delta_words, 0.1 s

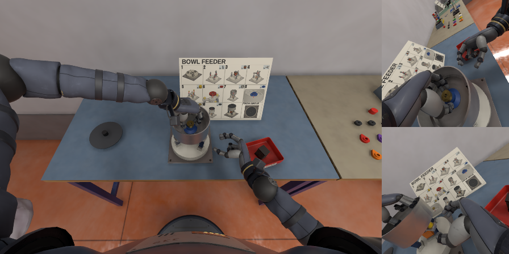R 112 556 312, -83 31 47, 50 1 87, 46, tips 15 17 124, 24 77 126, 6 77 125, -10 40 66, -21 39 59. L -3 515 376, -1 100 0, -91 0 -42, 33, tips 15 -22 124, 24 -71 125, 6 -71 125, -10 -41 66, -21 -40 59. Base. Head 0 55. Camera 679, 0 82 57, 100 0 0

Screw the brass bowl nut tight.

R left 1 close 1t500500500m500500500r500500499l500500500 L away 1 ccw 17 close 1t500500500i500501500m500500500r500500500l500501501 B500500500
